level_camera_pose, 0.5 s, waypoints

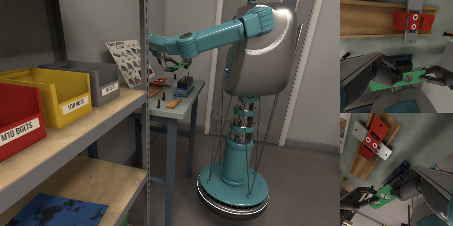R 89 207 1322, -32 16 -93, 12 98 13, 0, tips 15 39 123, 23 48 125, 6 50 124. L 46 204 1248, 89 15 43, 12 -99 8, 0, tips 15 -41 124, 25 -52 124, 6 -51 125. Base. Camera 1210, 1 37 93, 100 -3 0
R522552581468516407512598513000t500500500i500500500m500500500 L512551562589515543512401508000t500500500i500500500m500500500 B500500500

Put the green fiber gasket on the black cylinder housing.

R522552581468516407513598513031t500485501i500521500m500517501 Lt505468483i495513494m498517489
